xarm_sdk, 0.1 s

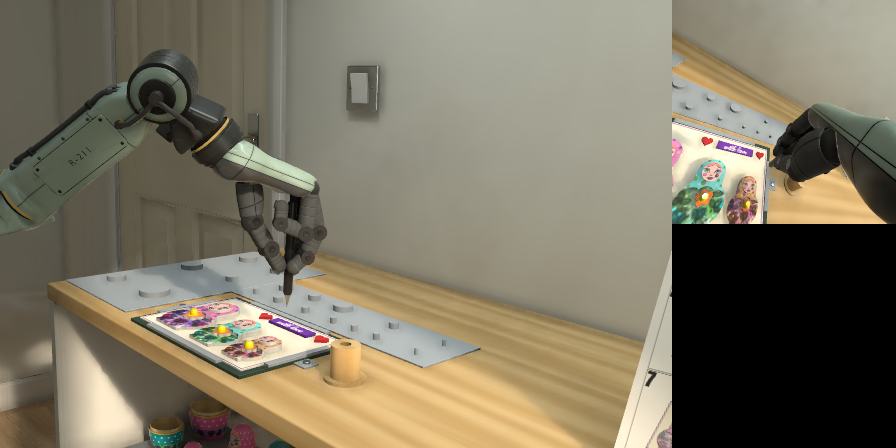R 356 -583 924, 8 -9 -99, 77 -62 12, 0, tips 22 51 147, 31 66 150, 7 66 149, -13 52 67. Camera -414 -1090 1140, 86 48 -18, 49 -87 3
arm.set_servo_cartesian([356.4, -583.0, 924.1, 173.4, 1.0, 51.0])
arm.set_gripper_position(0)
arm.move_thumb(21.6, 50.9, 147.3)
arm.move_index(30.7, 65.6, 149.6)
arm.move_middle(7.2, 65.6, 149.2)
arm.move_ring(-13.4, 52.2, 66.9)

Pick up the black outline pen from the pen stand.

arm.set_servo_cartesian([343.5, -619.0, 925.4, 172.5, 1.5, 51.0])
arm.move_thumb(21.6, 66.9, 140.6)
arm.move_index(28.3, 56.4, 145.8)
arm.move_middle(7.1, 57.0, 144.7)
arm.move_ring(-13.4, 52.3, 67.0)
